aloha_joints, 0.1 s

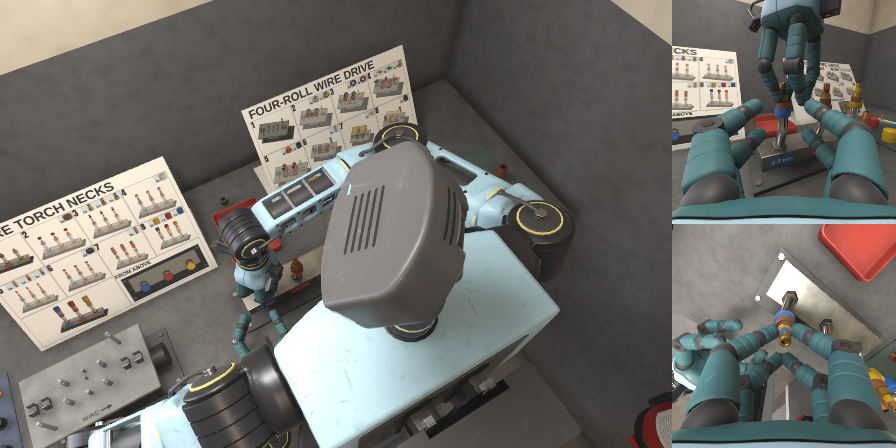R joints 76 -4 -92 90 -104 89 -31, 340 116 145, 0 0 -100, 58 -81 0, 10, tips 18 -12 129, 19 14 131, -19 3 131, -19 -7 130. L joints 29 55 -121 111 -101 -91 -141, 290 151 120, 90 -38 22, -39 -92 0, 42, tips 19 29 131, 19 -30 132, -19 -29 131, -19 29 131. Torso joints 781. Base. Camera -88 165 1079, 45 -23 -86, -49 -87 -2
[0.507, 0.964, -2.105, 1.942, -1.768, -1.597, -2.453, 0.38, 0.019, 0.029, 0.131, 0.019, -0.030, 0.132, -0.019, -0.029, 0.131, -0.019, 0.029, 0.131, 1.331, -0.066, -1.610, 1.575, -1.812, 1.551, -0.542, 0.09, 0.018, -0.012, 0.129, 0.019, 0.014, 0.131, -0.019, 0.003, 0.131, -0.019, -0.007, 0.130, 0.781, 0.000, 0.000, 0.000]

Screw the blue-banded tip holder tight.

[0.507, 0.964, -2.105, 1.941, -1.769, -1.597, -2.452, 0.38, 0.019, 0.029, 0.131, 0.019, -0.029, 0.131, -0.019, -0.028, 0.131, -0.019, 0.029, 0.131, 1.312, -0.092, -1.593, 1.557, -1.833, 1.570, -0.189, 0.00, 0.018, 0.005, 0.121, 0.019, -0.016, 0.113, -0.019, -0.026, 0.111, -0.019, 0.020, 0.112, 0.781, 0.000, 0.000, 0.000]
